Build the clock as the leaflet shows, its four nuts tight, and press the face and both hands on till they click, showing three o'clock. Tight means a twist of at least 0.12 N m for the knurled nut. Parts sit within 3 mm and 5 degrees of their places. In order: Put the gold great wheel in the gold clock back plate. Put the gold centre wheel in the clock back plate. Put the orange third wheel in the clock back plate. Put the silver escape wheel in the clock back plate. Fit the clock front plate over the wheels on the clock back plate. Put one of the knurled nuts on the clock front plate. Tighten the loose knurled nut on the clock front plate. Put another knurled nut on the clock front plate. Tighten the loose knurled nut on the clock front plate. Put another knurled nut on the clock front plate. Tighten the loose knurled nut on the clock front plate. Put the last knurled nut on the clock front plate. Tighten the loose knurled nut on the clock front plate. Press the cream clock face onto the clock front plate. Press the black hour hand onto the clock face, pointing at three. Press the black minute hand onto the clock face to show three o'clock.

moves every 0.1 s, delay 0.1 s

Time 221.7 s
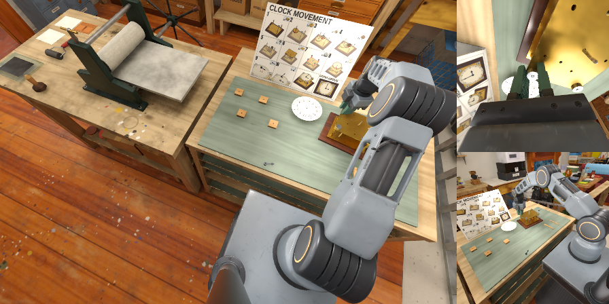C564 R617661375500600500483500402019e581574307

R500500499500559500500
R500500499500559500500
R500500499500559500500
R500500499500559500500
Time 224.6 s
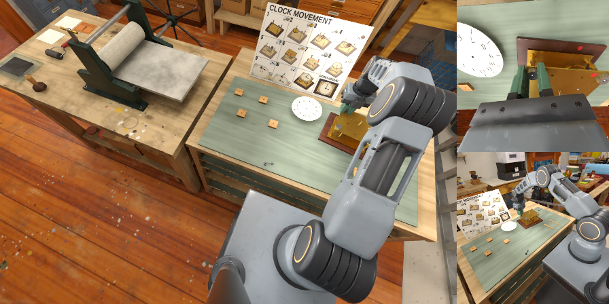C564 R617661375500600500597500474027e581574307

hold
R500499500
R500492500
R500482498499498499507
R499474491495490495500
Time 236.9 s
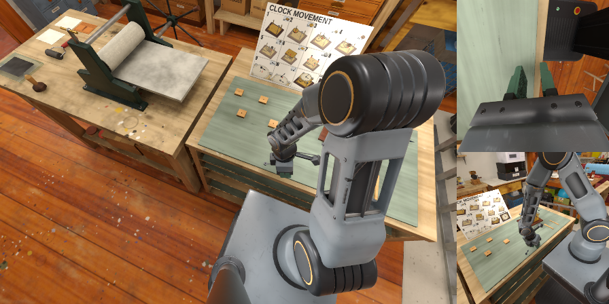C564 R547674317518597484488486402027e542547291

R465500521511492515500
R477502516509494510500
R489502509
hold
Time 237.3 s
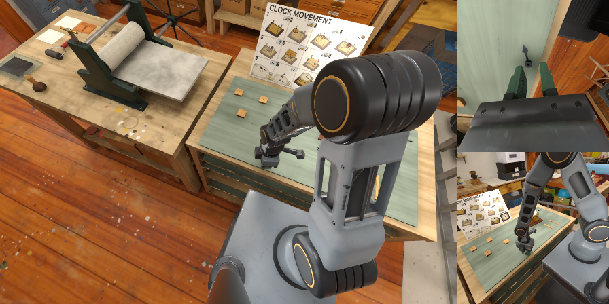C564 R533674325501600499501499400027e540547290

R500500501501500501500
hold
hold
R499506500
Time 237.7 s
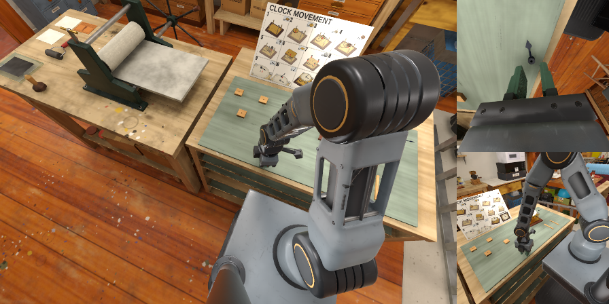C564 R533674325500600500502500400027e540547290

R499512500
R499514500499501500500
R499511501
R500507500
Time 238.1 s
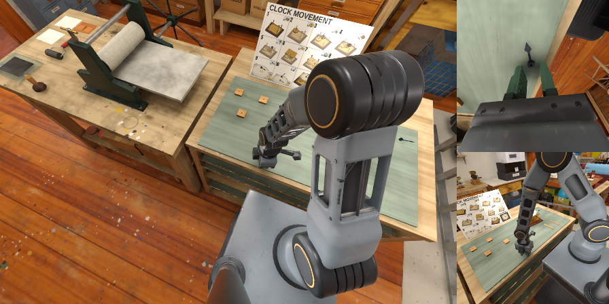C564 R533679325500600500501500400027e539550294

hold
hold
R500499500500500500473
hold
hold
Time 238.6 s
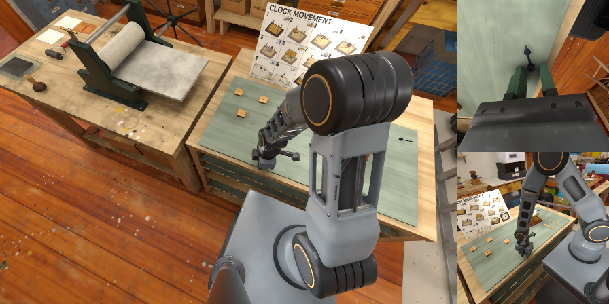C564 R533680325500600499501499400027e539551295

hold
hold
hold
R500499500
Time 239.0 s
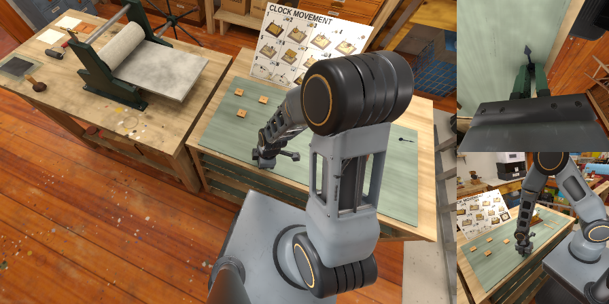C564 R533680325500600499501499400012e539551295

R500493500
R500487500
R500486500
R500488500
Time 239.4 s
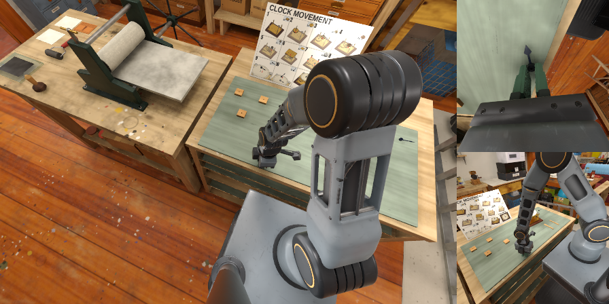C564 R532676325500600500501500400012e539548292

R500492500
hold
hold
hold
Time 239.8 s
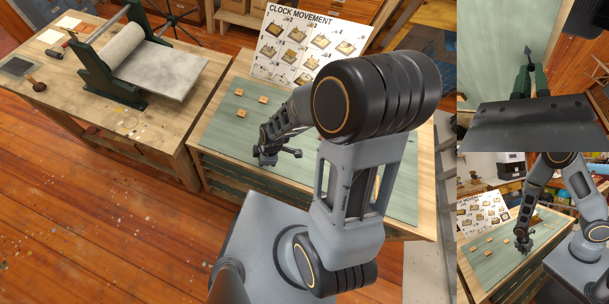C564 R532674325500600499501499400012e540547290

R504498506500508500500
R509496513500518500500
R516495521500528500500
R522493526500537499500
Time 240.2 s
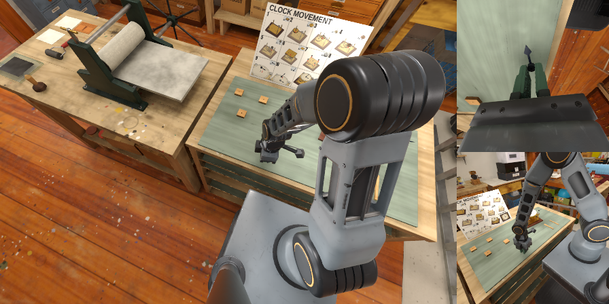C564 R536672330499600500475499403012e542547291

R528492529500544499500
R533491531500549499500
R537490530500551500500
R539489528501551500500
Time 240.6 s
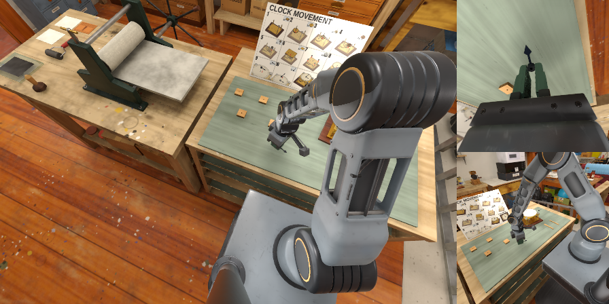C564 R551668343499600499417499444012e550549294

R542489525501551499500
R544488523500551499500
R546487520500551499500
R548487517500551499500
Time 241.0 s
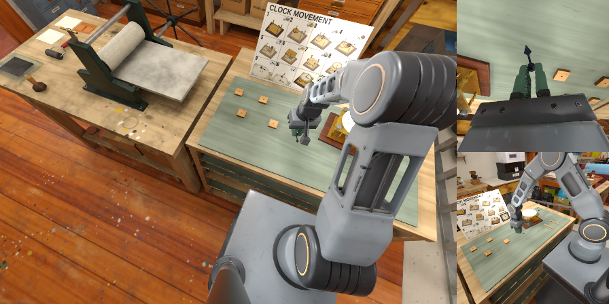C564 R570663354500600500402500519012e559551296

R549487514500551500500
R550487511500551500500
R552487507500551499500
R553486504500551499500
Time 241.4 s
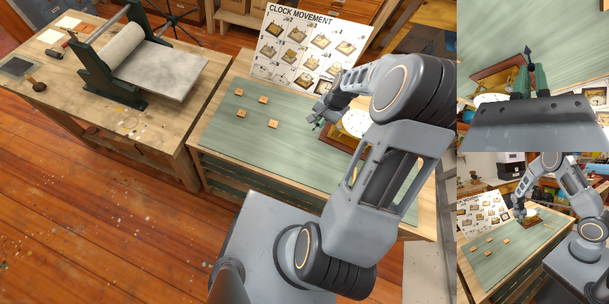C564 R593657358500600500444500583012e569554296

R553486500500551499500
R553486497500551499500
R551488494501548499500
R546491492501542499500
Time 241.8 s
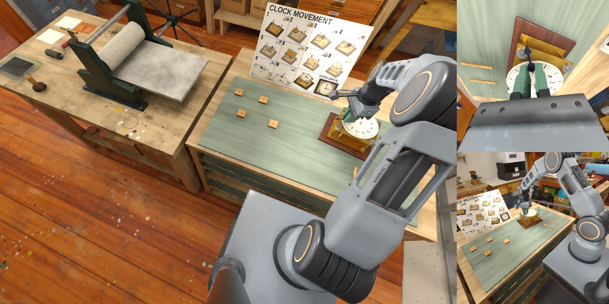C564 R616651357500600500518500598012e578557295

R535496493500532499500
R523501495500522500500
R511502497500512500500
hold
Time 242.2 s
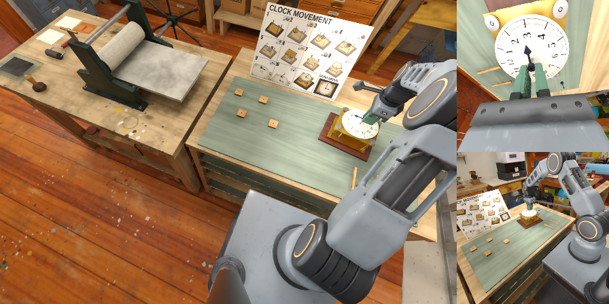C564 R627650355500600500552500586012e583560294

R500500500
hold
R500501500
R500506500500499500500
R500512500
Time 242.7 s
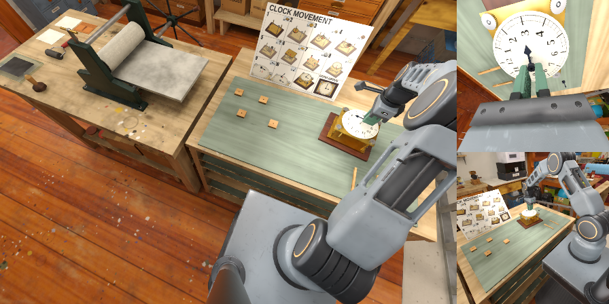C564 R627651355500600500552500586012e584560295

R500514501500499500500
R500512500
R499509500
R500507500
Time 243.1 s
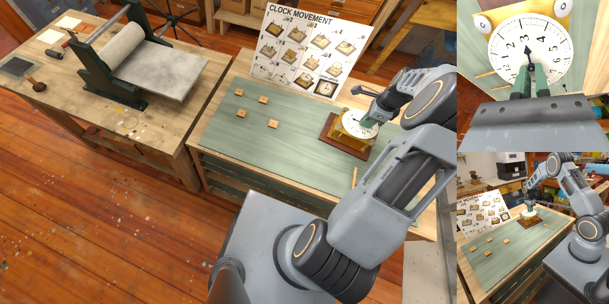C564 R627656355500600500551500586012e585562296

hold
hold
R500503500
R500502500
hold
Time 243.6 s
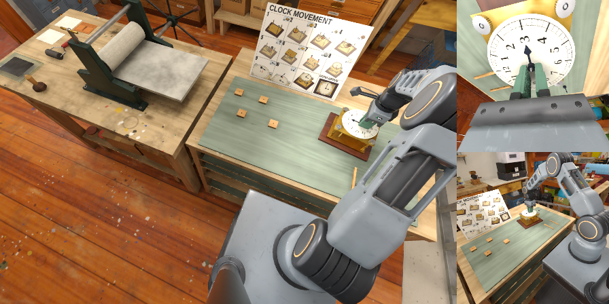C564 R627656355500600500551500586012e585562296

R500501500500500500515
R500501500500500500507
hold
hold
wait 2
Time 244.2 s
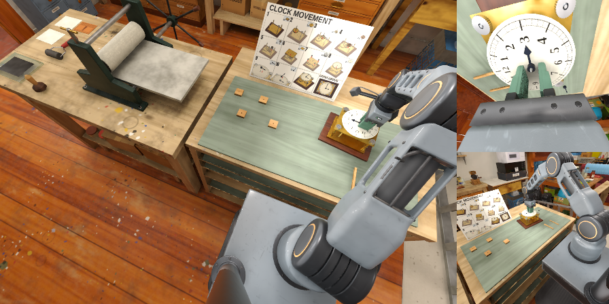C564 R627657355500600500551500586019e585562296

hold
hold
R500493500
R500486500
R500484500
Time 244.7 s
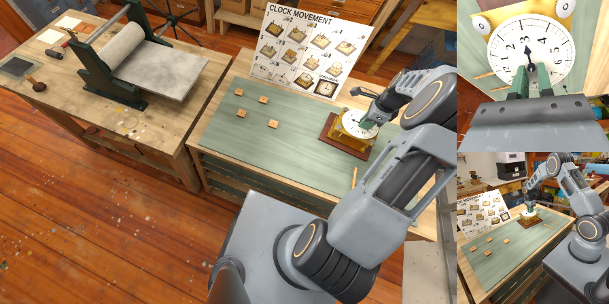C564 R627655355500600500551500586019e584561295

R500487500
hold
R500498500
hold
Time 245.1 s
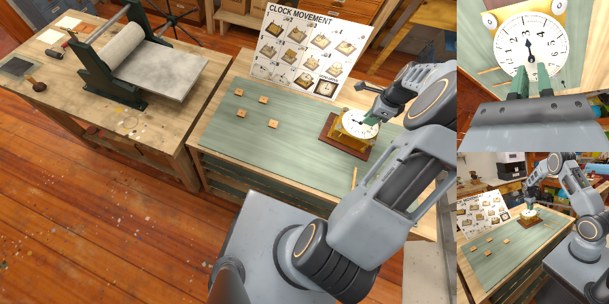C564 R627650355500600500551500586019e584559294

hold
B496500503
B485500510
B470499521
B457499530
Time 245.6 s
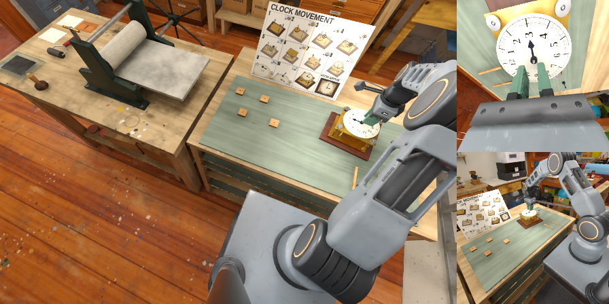C564 R627651354500600500551500586019e582559292

R499499500 B449498535
R500500500 B446498537
R499500500 B449498535
B457499528
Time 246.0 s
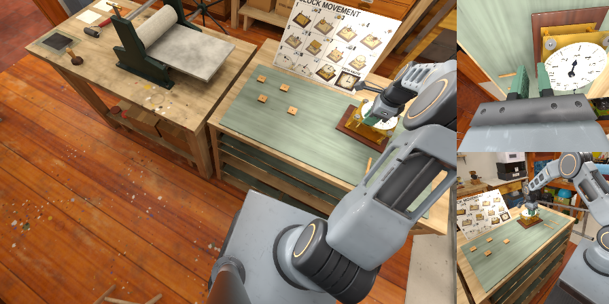C564 R627650355500600500551500586019e582559292

B469499519
R502501501 B484500509
B497500496
B504500482
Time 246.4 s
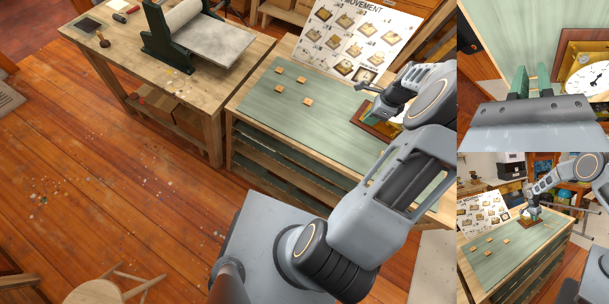C564 R627650355500600500551500586019e584559295

B507500467
R501500498 B510499452
B512499441
R502500500 B514499435
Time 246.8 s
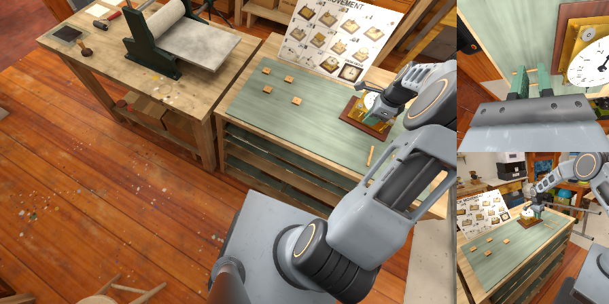C564 R628650354500600500551500586019e586559294

B514499432
B514499432
B513499436
B512499443
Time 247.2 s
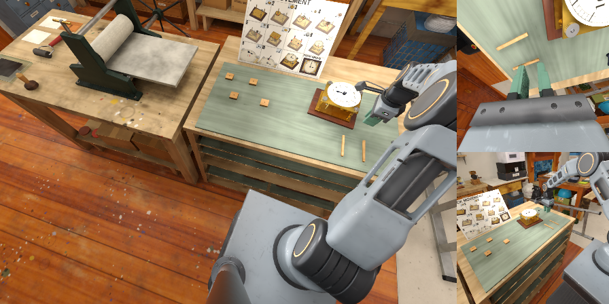C564 R628650354500600500551500586019e585560294

B510499454
R499500500 B507500468
B503500484
R498500501 B504500500
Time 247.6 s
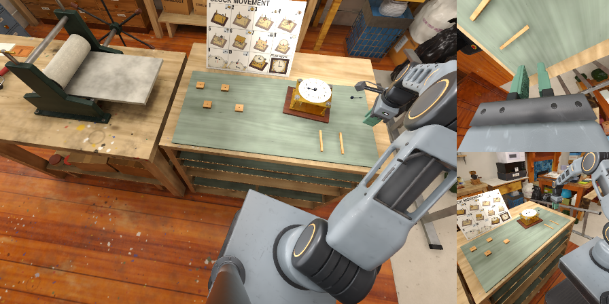C564 R628650354500600500551500586019e584560294

B512500518
B524501536
R499501502 B534501552
B540502560
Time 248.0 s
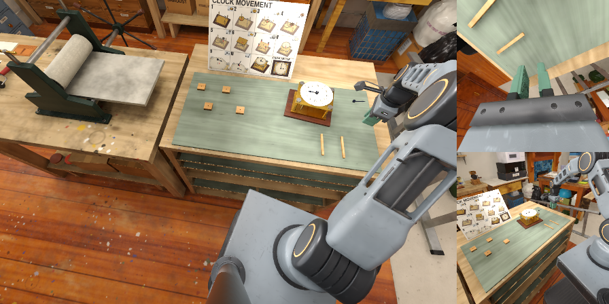C564 R627650355500600500551500586019e583560297

B542502562
B539502557
B531501545
R500499499 B519501528
